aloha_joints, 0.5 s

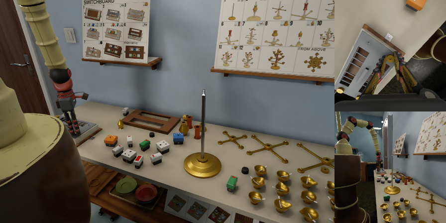R joints -22 29 44 93 0 14 -97, 478 178 64, 0 0 -100, -88 -48 0, 24. Torso joints 340. Base. Camera -256 -534 593, 85 28 -45, 29 -96 -5
[-0.377, 0.502, 0.769, 1.619, 0.004, 0.248, -1.698, 0.18, 0.340, 0.000, 0.000, 0.000]

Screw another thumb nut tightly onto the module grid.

[-0.378, 0.501, 0.770, 1.617, -0.005, 0.245, -0.467, 0.11, 0.340, 0.000, 0.000, 0.000]
